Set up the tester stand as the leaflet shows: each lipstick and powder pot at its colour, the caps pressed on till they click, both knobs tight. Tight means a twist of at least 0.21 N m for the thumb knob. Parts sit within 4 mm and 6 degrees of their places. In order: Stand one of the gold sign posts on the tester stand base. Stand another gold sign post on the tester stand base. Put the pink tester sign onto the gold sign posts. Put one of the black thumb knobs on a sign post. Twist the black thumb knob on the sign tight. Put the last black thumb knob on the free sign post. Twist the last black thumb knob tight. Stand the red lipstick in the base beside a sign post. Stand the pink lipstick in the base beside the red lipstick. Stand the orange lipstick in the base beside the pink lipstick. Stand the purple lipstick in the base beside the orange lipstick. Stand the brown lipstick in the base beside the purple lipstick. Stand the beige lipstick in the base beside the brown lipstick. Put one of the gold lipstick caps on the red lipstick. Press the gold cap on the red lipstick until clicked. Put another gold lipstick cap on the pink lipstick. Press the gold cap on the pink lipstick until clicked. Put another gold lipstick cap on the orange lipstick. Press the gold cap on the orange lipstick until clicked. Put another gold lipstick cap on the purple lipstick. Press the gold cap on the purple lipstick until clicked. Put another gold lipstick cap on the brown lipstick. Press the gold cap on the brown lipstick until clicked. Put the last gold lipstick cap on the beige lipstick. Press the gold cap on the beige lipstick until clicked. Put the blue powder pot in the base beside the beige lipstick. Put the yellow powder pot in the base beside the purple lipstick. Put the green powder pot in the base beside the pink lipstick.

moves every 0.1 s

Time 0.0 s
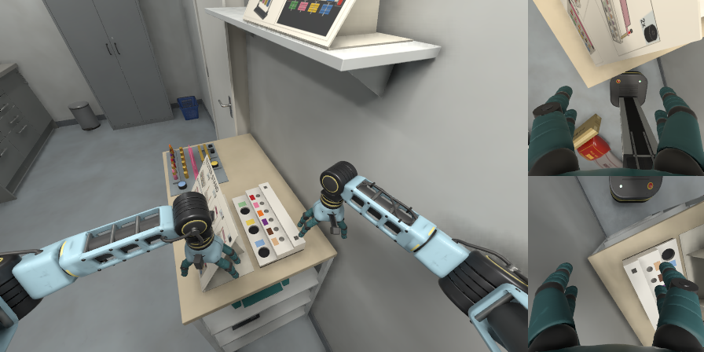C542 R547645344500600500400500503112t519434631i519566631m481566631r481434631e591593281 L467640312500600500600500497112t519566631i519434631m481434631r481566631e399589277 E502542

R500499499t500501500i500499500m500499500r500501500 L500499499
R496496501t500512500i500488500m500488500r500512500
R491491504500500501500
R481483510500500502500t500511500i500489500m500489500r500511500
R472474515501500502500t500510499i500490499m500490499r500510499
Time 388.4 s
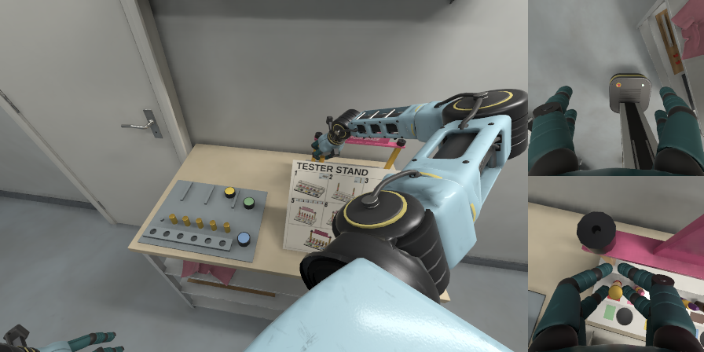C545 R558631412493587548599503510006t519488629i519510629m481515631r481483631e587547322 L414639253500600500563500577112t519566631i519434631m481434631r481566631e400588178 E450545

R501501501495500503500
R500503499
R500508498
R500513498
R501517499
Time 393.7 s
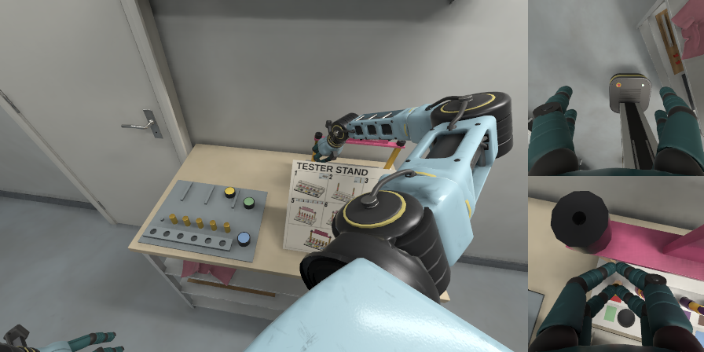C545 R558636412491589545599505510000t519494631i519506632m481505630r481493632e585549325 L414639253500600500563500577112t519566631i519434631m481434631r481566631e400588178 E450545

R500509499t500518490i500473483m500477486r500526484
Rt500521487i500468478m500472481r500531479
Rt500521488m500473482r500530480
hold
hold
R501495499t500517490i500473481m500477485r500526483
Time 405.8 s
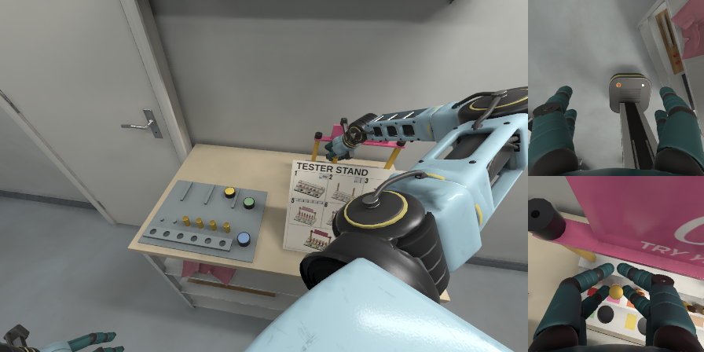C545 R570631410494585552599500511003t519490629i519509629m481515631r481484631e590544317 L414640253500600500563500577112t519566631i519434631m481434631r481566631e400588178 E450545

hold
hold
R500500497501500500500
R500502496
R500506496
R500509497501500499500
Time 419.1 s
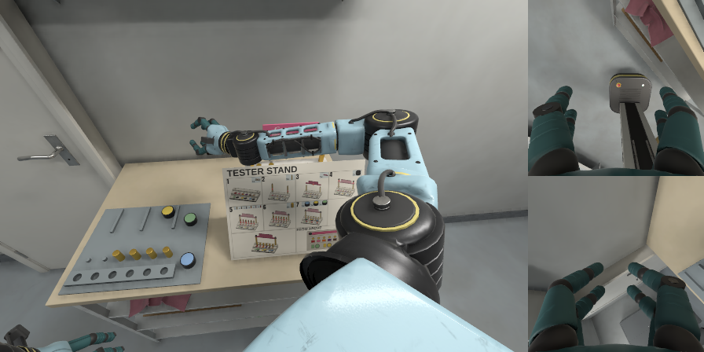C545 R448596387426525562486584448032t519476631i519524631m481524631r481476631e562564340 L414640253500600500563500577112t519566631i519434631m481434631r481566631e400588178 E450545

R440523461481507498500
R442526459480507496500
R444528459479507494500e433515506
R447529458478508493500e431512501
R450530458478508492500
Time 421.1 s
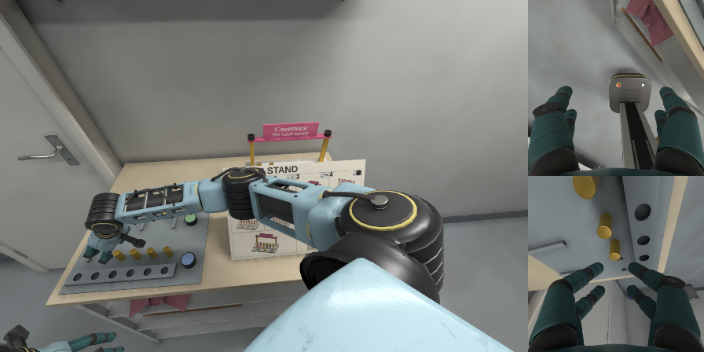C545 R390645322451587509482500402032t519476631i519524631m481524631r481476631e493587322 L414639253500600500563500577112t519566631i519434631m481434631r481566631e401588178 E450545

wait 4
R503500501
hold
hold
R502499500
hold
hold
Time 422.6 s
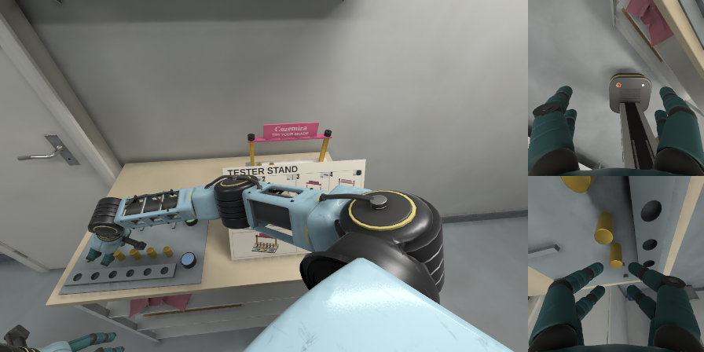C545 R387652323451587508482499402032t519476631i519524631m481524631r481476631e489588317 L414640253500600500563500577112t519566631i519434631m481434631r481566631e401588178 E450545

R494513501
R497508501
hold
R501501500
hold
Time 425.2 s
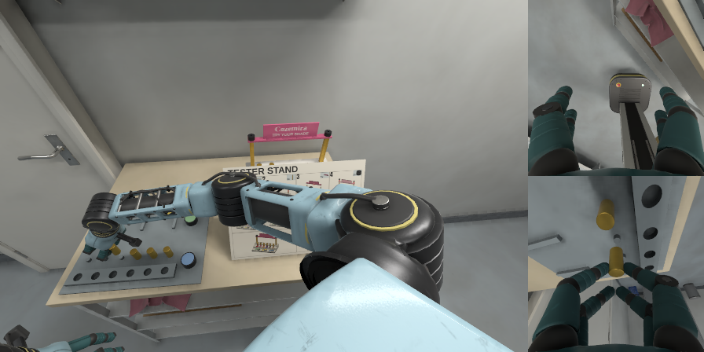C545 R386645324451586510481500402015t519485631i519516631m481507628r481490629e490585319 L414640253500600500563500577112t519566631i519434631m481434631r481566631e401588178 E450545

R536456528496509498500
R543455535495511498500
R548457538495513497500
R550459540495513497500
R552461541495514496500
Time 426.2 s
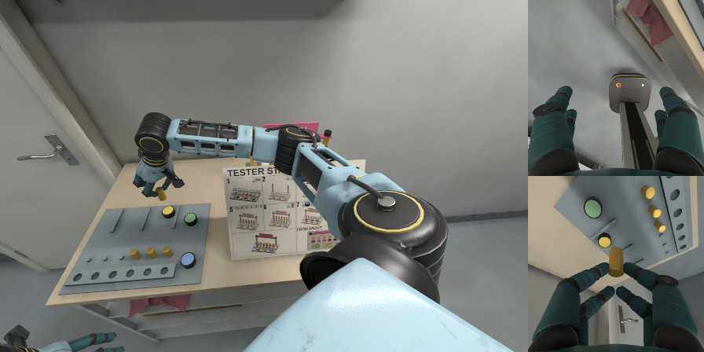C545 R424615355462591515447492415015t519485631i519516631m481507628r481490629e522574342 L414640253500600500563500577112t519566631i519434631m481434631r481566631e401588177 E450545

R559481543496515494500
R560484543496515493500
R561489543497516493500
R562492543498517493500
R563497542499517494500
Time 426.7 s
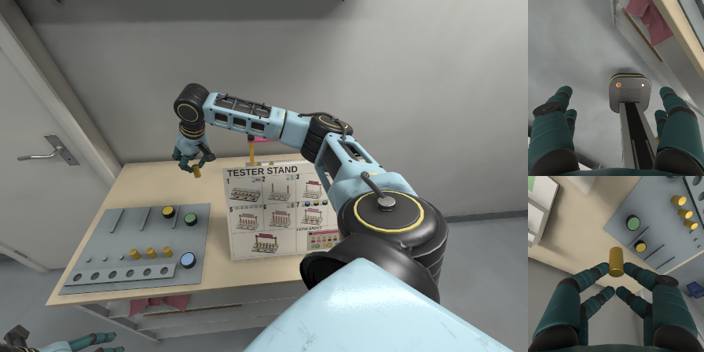C545 R449609373473595518430493429015t519485631i519516631m481507628r481490629e537569345 L414640253500600500563500577112t519566631i519434631m481434631r481566631e401588177 E450545

R564501541500518494500
R564507538501519495500
R564512536502520496500
R563518533504521497500
R563522531506522498500
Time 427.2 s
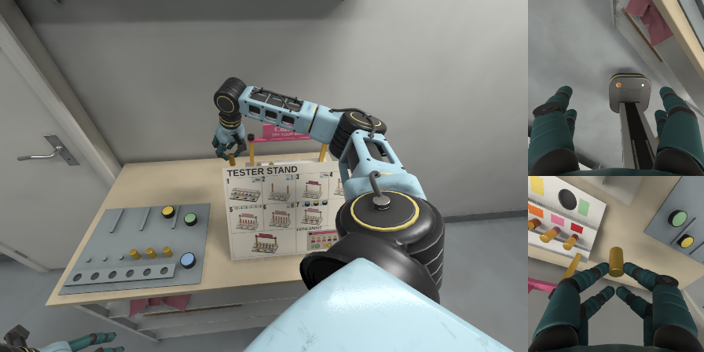C545 R475612390484596525413499451015t519485631i519516631m481507628r481490629e553567343 L414640253500600500563500577112t519566631i519434631m481434631r481566631e400588177 E450545

R563526529507522498500
R563528527508521499500
R563528527509519501500
R563527526510517502500
R562525526510514503500
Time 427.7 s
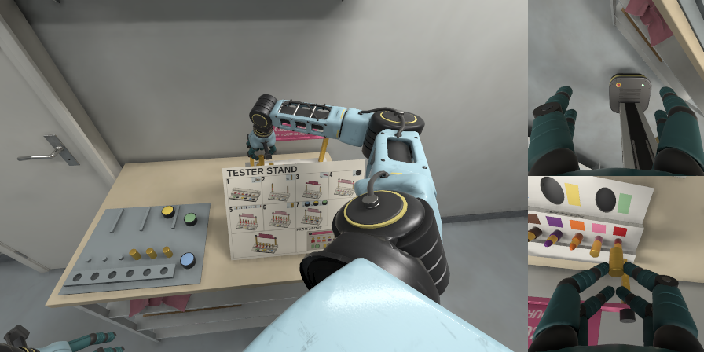C545 R501623402494592538402502478015t519485631i519516631m481507628r481490629e567563338 L414640253500600500563500577112t519566631i519434631m481434631r481566631e400588177 E450545

R560522524510511504500
R550517520509508504500
R539513515507506503500
R524507509
R513503504
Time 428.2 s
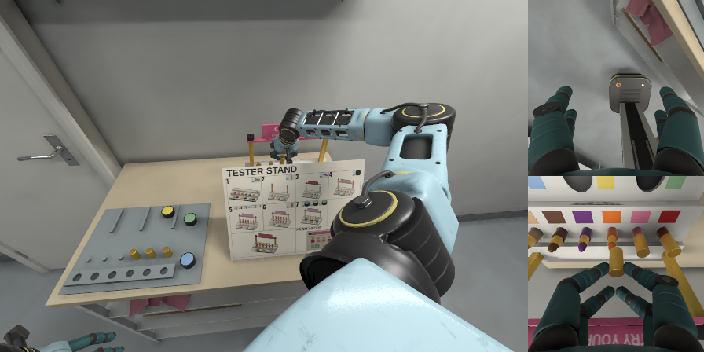C545 R520631411495587549401500490015t519485631i519516631m481507628r481490629e575557334 L414639253500600500563500577112t519566631i519434631m481434631r481566631e400588177 E450545

R504500501501501500500
R501499499
hold
hold
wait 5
R499499497
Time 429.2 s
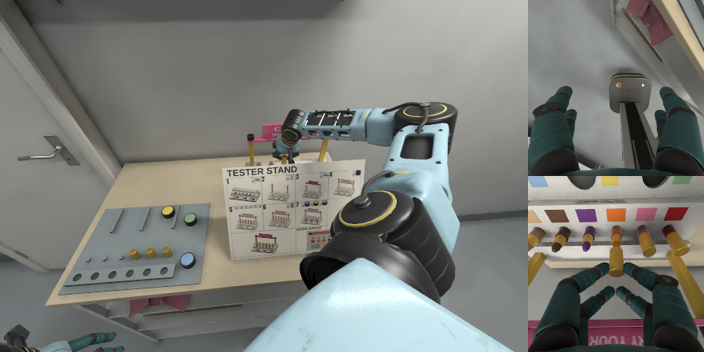C545 R521631412495587550400500491015t519485631i519516631m481507628r481490629e575557333 L414640253500600500563500577112t519566631i519434631m481434631r481566631e400588177 E450545

hold
hold
hold
R499500499
R499501500501500499500
R499505500
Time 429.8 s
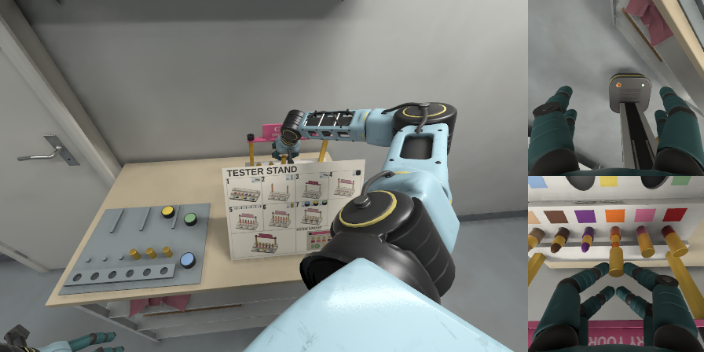C545 R520632411495587550400500491015t519485631i519516631m481507628r481490629e575557334 L414640253500600500563500577112t519566631i519434631m481434631r481566631e400588177 E450545

R499509499
R500512499
R500513498
R500513498
R500513498
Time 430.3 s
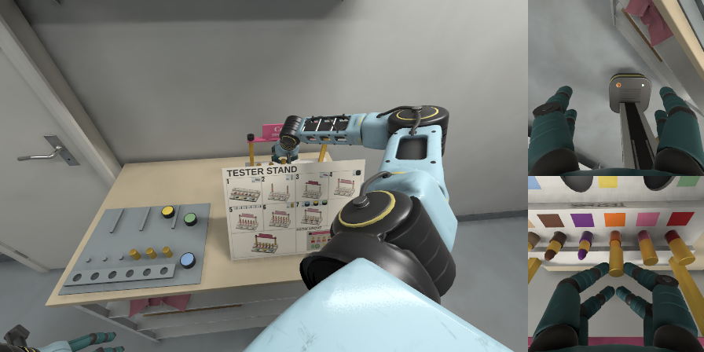C545 R520636412496586550400501491015t519485631i519516631m481507628r481490629e574559334 L414640253500600500563500577112t519566631i519434631m481434631r481566631e400588177 E450545

R500512498
R500509499
R500505499
hold
hold
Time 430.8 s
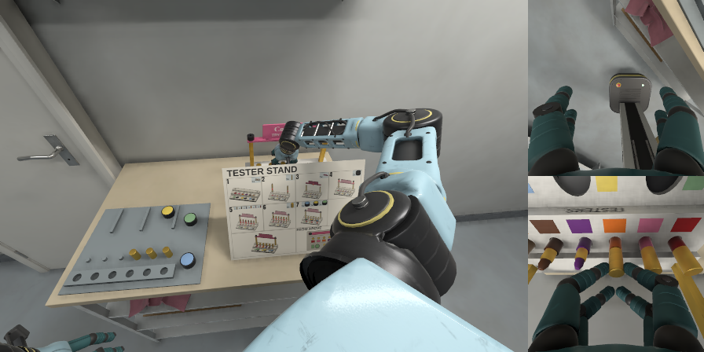C545 R520640412496586550400501491015t518485631i519516631m481507628r481490629e573561335 L414640253500600500563500577112t519566631i519434631m481434631r481566631e400588177 E450545

hold
Rt500503499i500495499
Rt500501500i500498500
Rt500499500i500501500m500501500r500499500
Rt500497500i500503500m500504500r500496500
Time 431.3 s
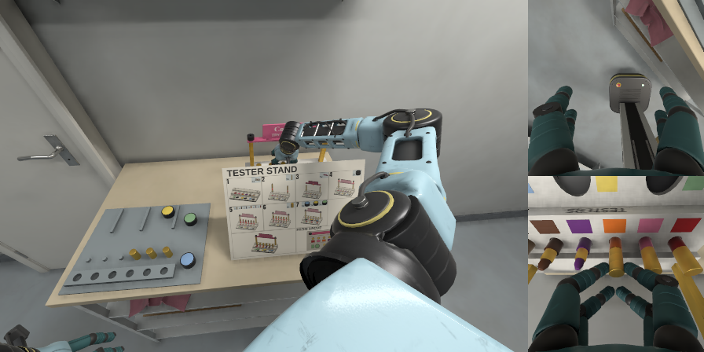C545 R520640412496586550400501491017t518484632i519517631m481508628r481490629e573561335 L414640253500600500563500577112t519566631i519434631m481434631r481566631e400588177 E450545

Rt500495499i500505499m500506500r500494500
Rt500490499i500510499m500513501r500489501
Rt500493500i500506500m500512502r500489502
Rt500496500i500503500m500510502
Rm500506501r500495501
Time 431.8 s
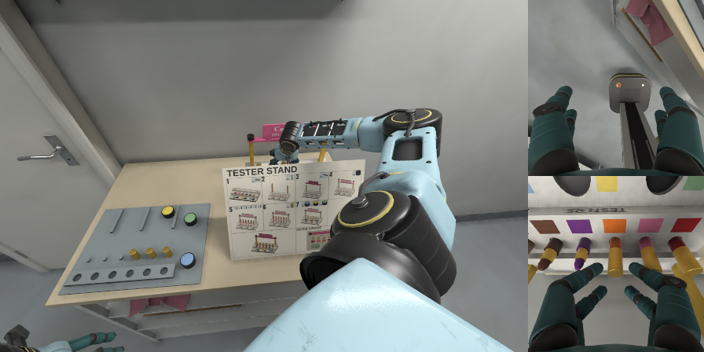C545 R520640412496586550400501491033t518476631i519525631m481521630r481478631e573561335 L414640253500600500563500577112t519566631i519434631m481434631r481566631e400588177 E450545

R500498498m500504501
R500495498r500498500
R501487498
R501481498
R501481498
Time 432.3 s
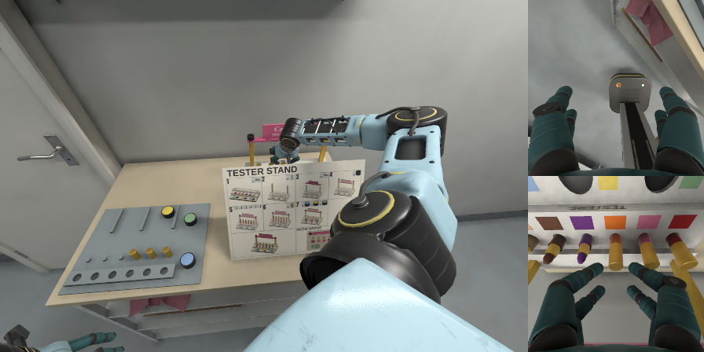C545 R520636411496586551400501491033t518476631i519524631m481524631r481476631e574559334 L414640253500600500563500577112t519566631i519434631m481434631r481566631e400588177 E450545

R500487498
R500493499
hold
hold
hold
R500499498
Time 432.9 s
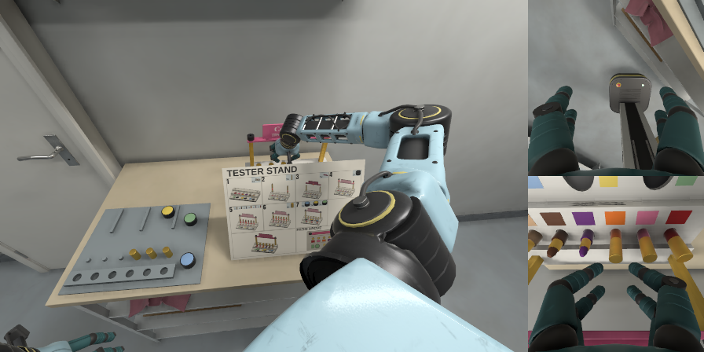C545 R520634411496586550400501491033t518476631i519524631m481524631r481476631e574558334 L414640253500600500563500577112t519566631i519434631m481434631r481566631e400588177 E450545

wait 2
Rt500505500i500496500m500495500r500505500
hold
R500498498i500496500
Rt500505500i500496500m500495500r500505500
Rt500505500i500496500m500496500r500505500
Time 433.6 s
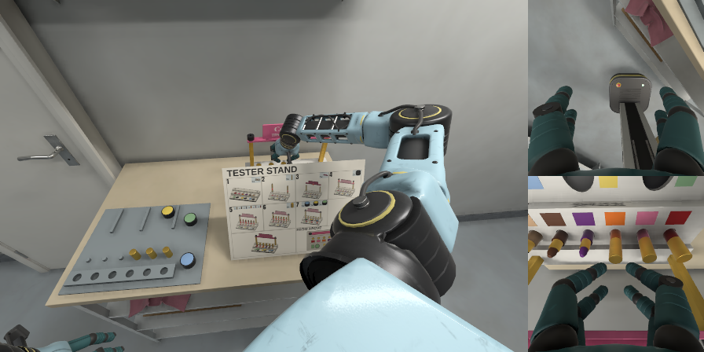C545 R520634411496586550400501491023t518481631i519520631m481519631r481481631e574558334 L414640253500600500563500577112t519566631i519434631m481434631r481566631e400588177 E450545

Ri500496500m500496500
R501499499t500505500i500496500m500496500r500505500
R501500499t500505500i500496500m500496500r500505500
R501502499i500496500m500496500r500505500
R500503498t500505500i500496500m500496500r500505500
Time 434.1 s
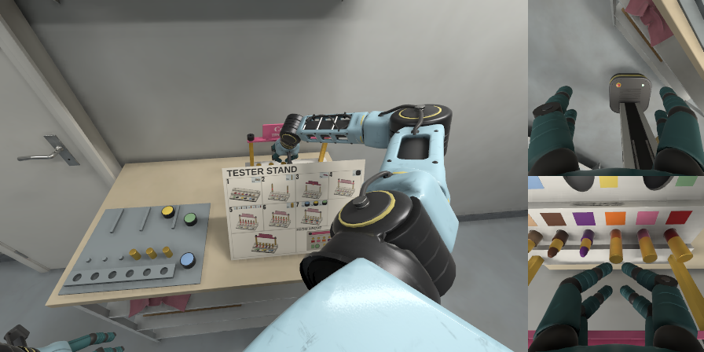C545 R520634411496586550400501491010t518489631i519515631m481513631r481488631e574558334 L414640253500600500563500577112t519566631i519434631m481434631r481566631e400588177 E450545

R500504498t500505500i500496500m500496500r500505500
R500504498t500505500i500496500m500496500r500505500
R500505499t500505500i500501500m500496500r500505500
R500505499m500496500r500504500
R500507499m500496500
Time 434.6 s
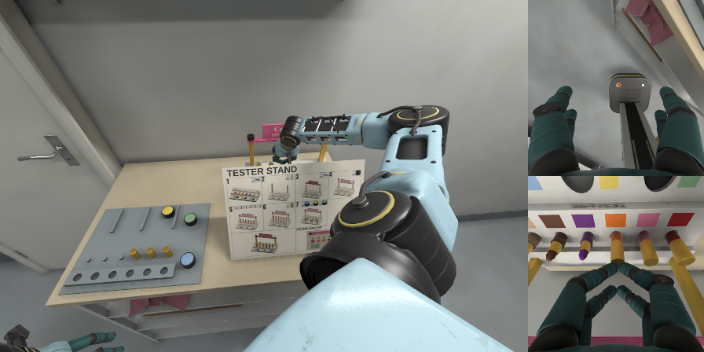C545 R520636412496586551400501491000t518496631i519512631m481508631r481494631e574559335 L414640253500600500563500577112t519566631i519434631m481434631r481566631e400588178 E450545

R500509499t501503499i500492498m500493497r500507497
Rt501504498i500488496m500490495r500510495
Ri500489497m500492496r500509496
R499507500i500489496m500491496r500510495
Rt501504498i500488495m500490495r500511494
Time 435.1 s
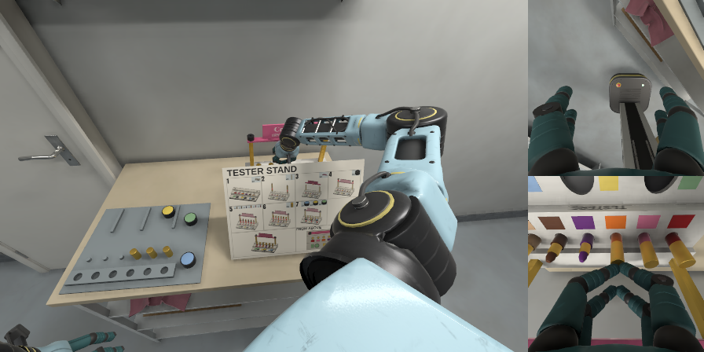C545 R520637412496586551400501491000t518498629i519511631m481507631r481495631e574560336 L414640253500600500563500577112t519566631i519434631m481434631r481566631e400588179 E450545

Rt501505498i500487495m500489495r500512494
Rt501506498i500486494m500488494r500513494
Rt501506498i500485493m500486493r500514493
R501500500t501504498i500487494m500489494r500511494
R501488499t501493501i500497498m500500498r500499498
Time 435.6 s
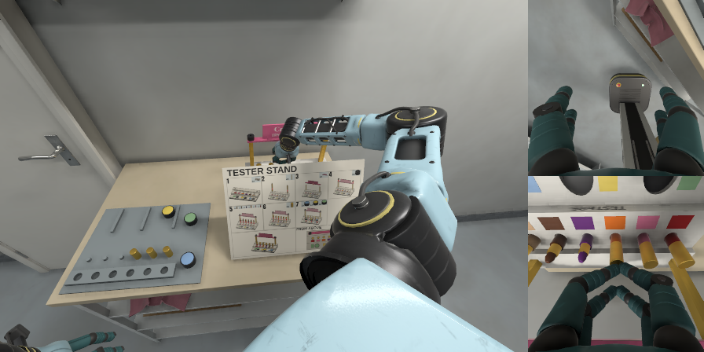C545 R520636412496586550400501491000t518499629i519510630m481506630r481495631e574560335 L414640253500600500563500577112t519566631i519434631m481434631r481566631e400588178 E450545

R500478498t501481502i500509500m500513500r500486500
R498471497t501479502i500514501m500517501r500481501
R490470492499502501500
R477472486497504503500i500509501
R463473481495507504500t500497500
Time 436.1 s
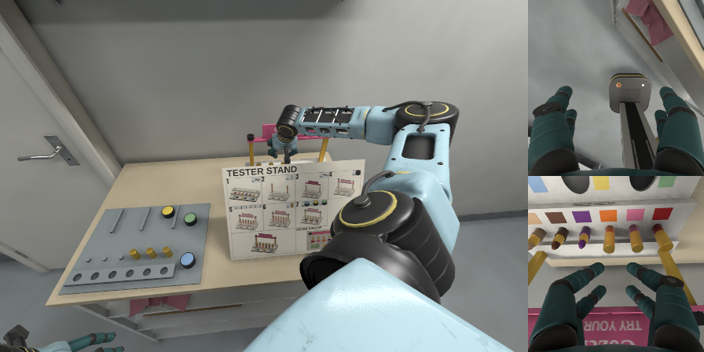C545 R516626409496587549400499494030t519477631i519523631m481523631r481477631e575557334 L414639253500600500563500577112t519566631i519434631m481434631r481566631e400588178 E450545

R451474477493509505500m500502500
R444474474491510506500
R440474471490511506500e467515518
R439474470490511506500e463515517
R438474470491511506500
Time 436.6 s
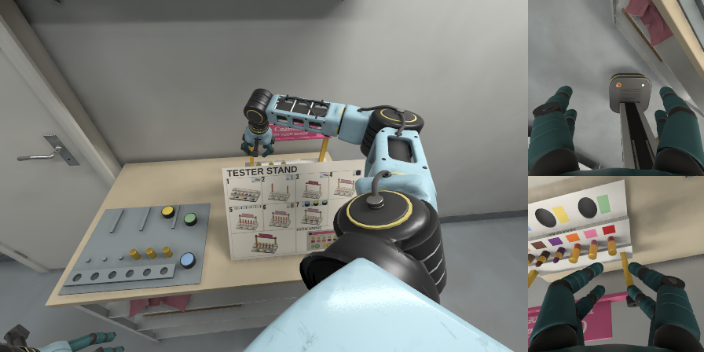C545 R493616398495592538401491509032t519476631i519524631m481524631r481476631e565563339 L414639253500600500563500577112t519566631i519434631m481434631r481566631e400588177 E450545

R438476469491512507500
R437478469490512507500
R437481468490513507500
R437484467489514507500
R438487465489515507500
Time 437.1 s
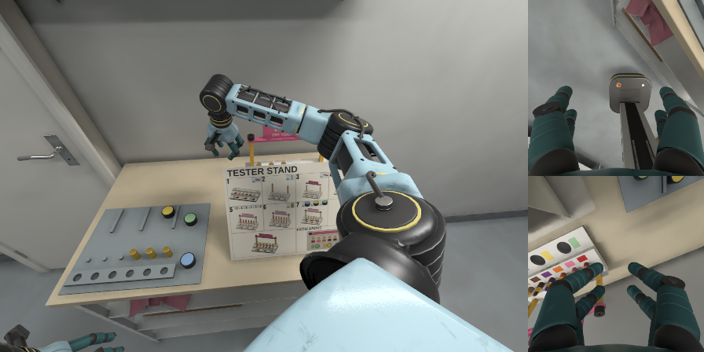C545 R467608385492596526406484529032t519476631i519524631m481524631r481476631e545568344 L414640253500600500563500577112t519566631i519434631m481434631r481566631e400588177 E450545

R438491464489516507500
R440496463489517507500
R441502463488519507500
R446508462488520507500e455505492
R450513462487520507500
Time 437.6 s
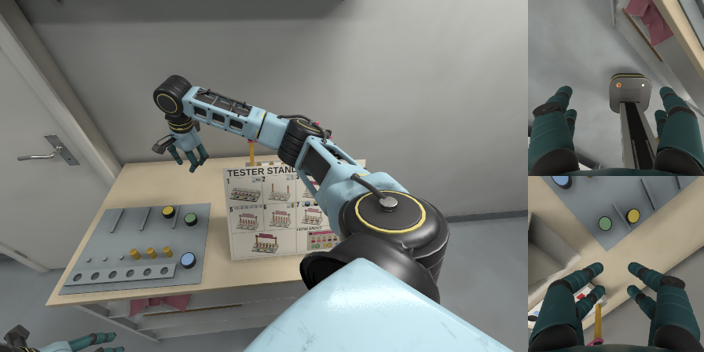C545 R445608372488599513417483553032t519476631i519524631m481524631r481476631e523571343 L414640253500600500563500577112t519566631i519434631m481434631r481566631e401588177 E450545

R456515462488520507500
R461517461488520507500
R465516460488520507500
R469515459488520508500
R473514457487520508500
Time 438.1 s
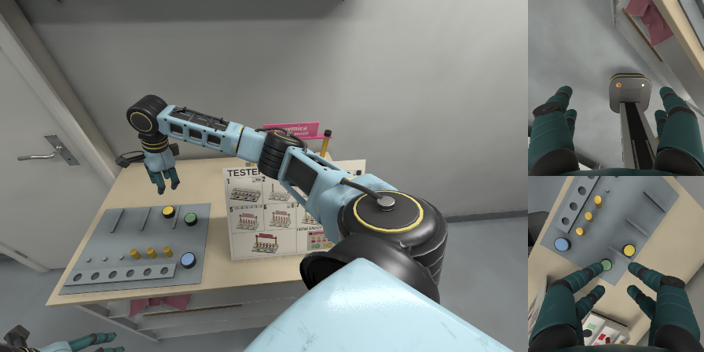C545 R427615354480598499439489579032t519476631i519524631m481524631r481476631e512576339 L414640253500600500563500577112t519566631i519434631m481434631r481566631e401588177 E450545

R477513456488521508500
R480512455487520508500
R483512454488520508500
R484513454488520508500
R484516455489520508500
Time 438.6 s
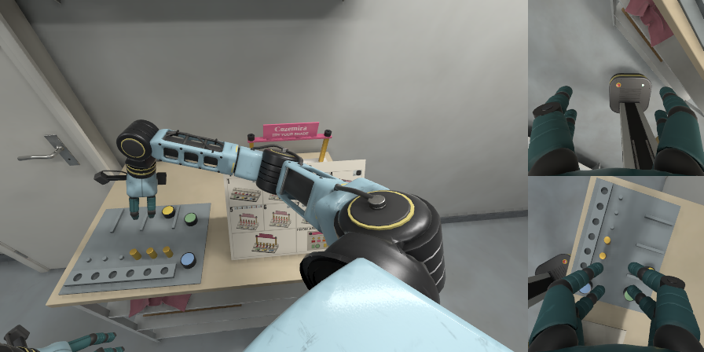C545 R418620335468594490466498594032t519476631i519524631m481524631r481476631e511584335 L414640253500600500563500577112t519566631i519434631m481434631r481566631e401588178 E450545

R482523458490520509500e503522489
R480531463492518511500
R479540472495516511500
R478548482498512511500
R479548491501509510500
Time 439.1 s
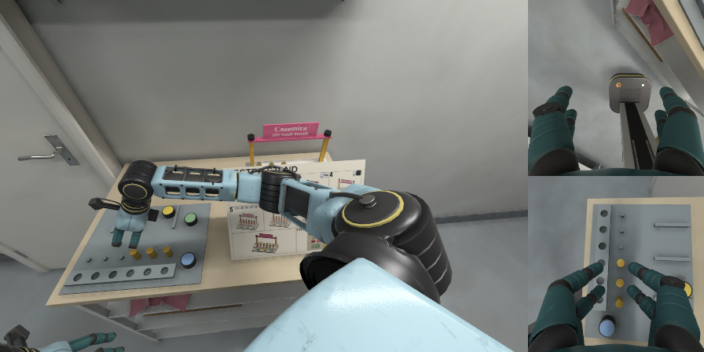C545 R410633323454588490487504599032t519476631i519524631m481524631r481476631e511594330 L414640253500600500563500577112t519566631i519434631m481434631r481566631e401588178 E450545

R483542499503505508500
R489530502504503506500
R494517503
hold
hold
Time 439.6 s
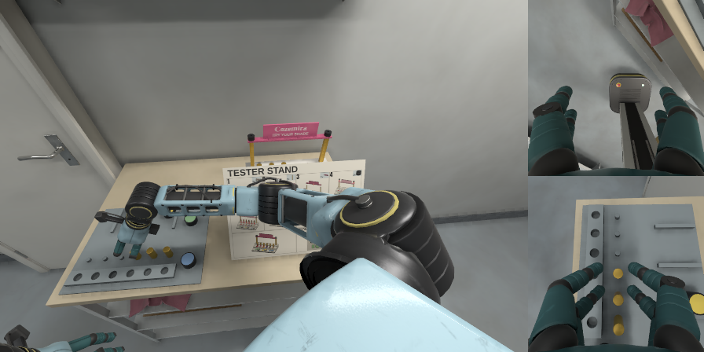C545 R404645323447585496492500600032t519476631i519524631m481524631r481476631e510599325 L414640253500600500563500577112t519566631i519434631m481434631r481566631e401588178 E450545

hold
R501500500
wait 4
R502500500
hold
hold
R502499500
hold
hold
hold
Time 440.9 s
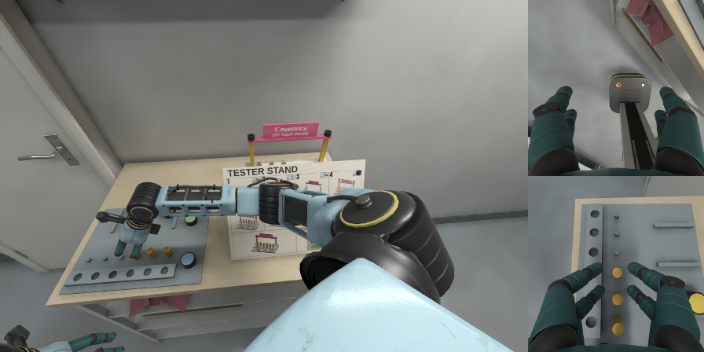C545 R405645323447585496492500600032t519476631i519524631m481524631r481476631e511599325 L414640253500600500563500577112t519566631i519434631m481434631r481566631e401588178 E450545

R494510500
R486519500500500501500
R483524499
R485522499
R489518499
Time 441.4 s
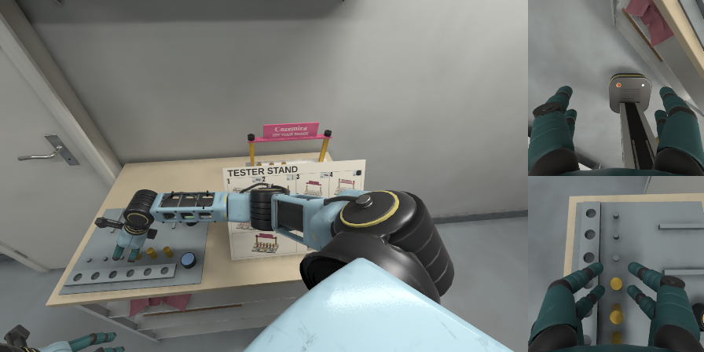C545 R399653323447585495492500600032t519476631i519524631m481524631r481476631e506600322 L414640253500600500563500577112t519566631i519434631m481434631r481566631e401588178 E450545

R493513499
R496508499
hold
hold
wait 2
R501500499t500512500i500489500m500489500r500512500
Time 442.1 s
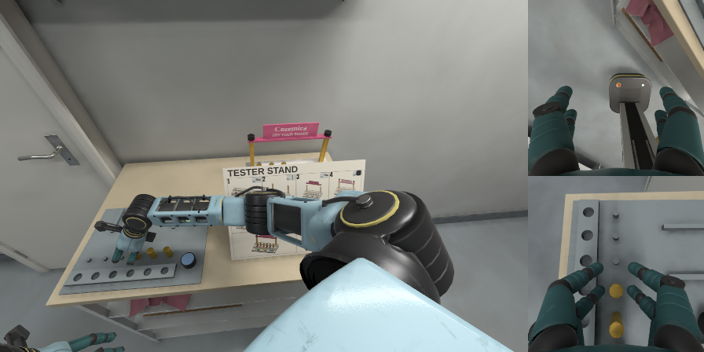C545 R398656323447584496492500600032t519476631i519524631m481524631r481476631e503600320 L414640253500600500563500577112t519566631i519434631m481434631r481566631e401588178 E450545

R500501499t500503500i500495499m500495499r500506499
Rt500503500i500495500m500496500
Rt500505500i500494500m500495500r500505500
Rt500505500i500495500r500505500
Rt500505500i500495500m500495500
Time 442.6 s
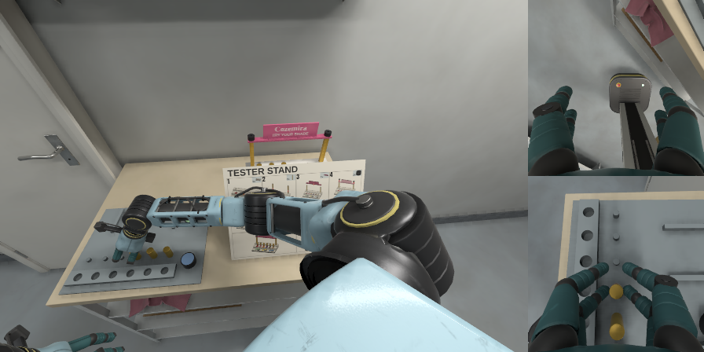C545 R397656323447584496492500600014t519485631i519515631m481517632r481483632e503600319 L414640253500600500563500577112t519566631i519434631m481434631r481566631e401588178 E450545

Rt500501499i500497498m500496498r500503498
Rt500502499i500495498m500493497r500507497
Ri500496498
Rt500501499
hold
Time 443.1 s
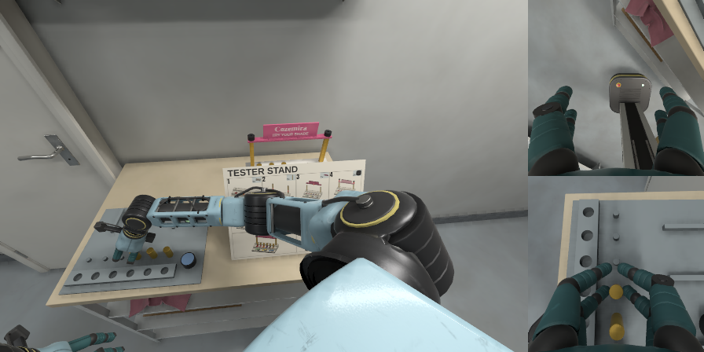C545 R397656323447584496492500600006t519487630i519510629m481516631r481484631e503600319 L414640253500600500563500577112t519566631i519434631m481434631r481566631e401588178 E450545

hold
R502490500
R502481500
R502470500
R503465502500501500500e502489512
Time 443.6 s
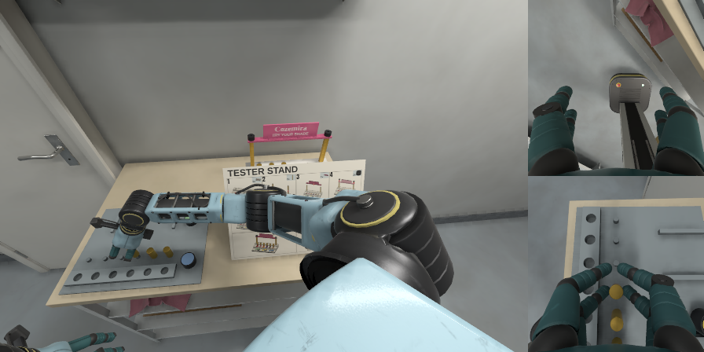C545 R398650323447584496492500600006t519487630i519509629m481516631r481484631e504599321 L414640253500600500563500577112t519566631i519434631m481434631r481566631e401588178 E450545

R509462509499503500500
R517461518498505500500
R527461530498508500500
R535460539497510500500
R540461544497511500500
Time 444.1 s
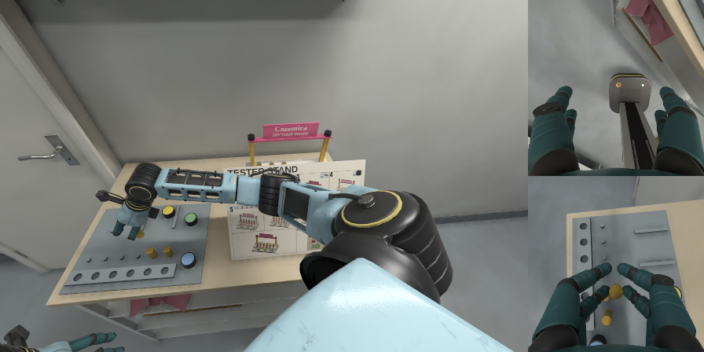C545 R406634333446584499502502600006t519487630i519509629m481516631r481484631e511595329 L414640253500600500563500577112t519566631i519434631m481434631r481566631e401588178 E450545

R542463547496512500500
R543465548496513500500
R544467549496513500500e534485519
R545469549497514500500e535484517
R547471549497514500500e535483515
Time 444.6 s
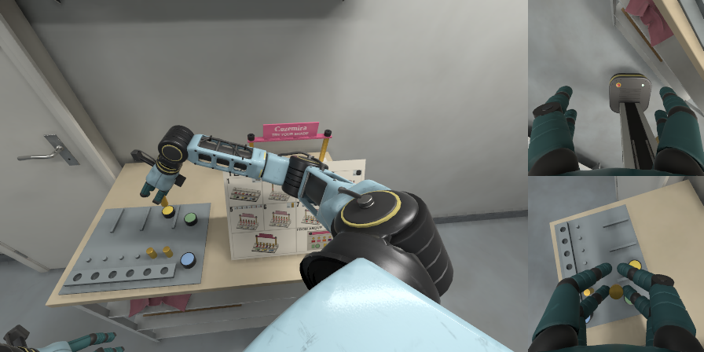C545 R422621351446584504518507598006t519487630i519509629m481516631r481484631e526590337 L414639253500600500563500577112t519566631i519434631m481434631r481566631e401588177 E450545

R549473548497515500500
R551476547496516500500
R553480546496517501500
R555484545496518501500
R557489543497519501500
